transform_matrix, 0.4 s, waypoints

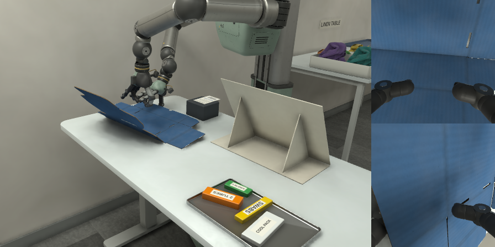R 441 -187 776, 51 27 -82, 73 37 57, 40, tips 0 -30 129, 23 100 131, 0 28 131, -23 100 132. L 528 25 879, 3 -4 -100, -46 89 -5, 41, tips 0 30 129, 23 -99 132, 0 -28 130, -23 -101 130. Base. Camera 822 1363 1361, -32 -87 -38, -94 34 2
right matrix: -0.455 0.731 0.509 0.441 0.890 0.370 0.266 -0.187 0.006 0.574 -0.819 0.776; gripper: 0.040; thumb: 0.000 -0.030 0.129; index: 0.023 0.100 0.131; middle: 0.000 0.028 0.131; ring: -0.023 0.100 0.132
left matrix: -0.889 -0.458 0.026 0.528 -0.458 0.888 -0.041 0.025 -0.005 -0.048 -0.999 0.879; gripper: 0.041; thumb: 0.000 0.030 0.129; index: 0.023 -0.099 0.132; middle: 0.000 -0.028 0.130; ring: -0.023 -0.101 0.130
base: 0.000 0.000 0.000

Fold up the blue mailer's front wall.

right matrix: -0.462 0.727 0.508 0.442 0.887 0.379 0.264 -0.187 0.000 0.573 -0.820 0.774; gripper: 0.041; thumb: 0.000 -0.030 0.130; index: 0.023 0.103 0.129; middle: 0.000 0.029 0.130; ring: -0.023 0.103 0.129
left matrix: -0.889 -0.458 0.002 0.490 -0.458 0.889 -0.005 0.007 0.001 -0.005 -1.000 0.829; gripper: 0.040; index: 0.023 -0.103 0.129; ring: -0.023 -0.103 0.128
base: -0.001 0.000 0.000
